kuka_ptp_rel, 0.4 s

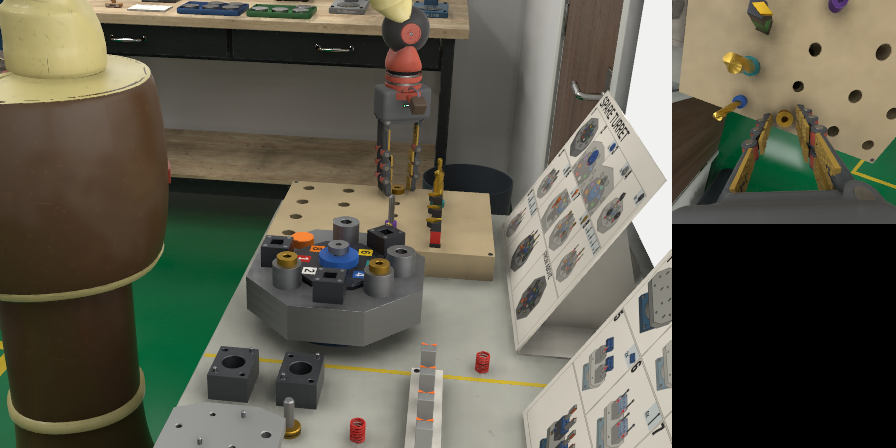R joints 7 33 38 80 0 28 -99, 615 -70 23, 0 0 -100, -100 -4 0, 38. Torso joints 388. Base. Camera 119 -1421 572, 25 88 -41, 96 -26 2

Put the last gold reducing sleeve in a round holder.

PTP_REL {A1 0.01, A2 0.15, A3 -0.01, A4 -0.13, A5 0.00, A6 -0.01, A7 -0.01}
GRIP(16.3)
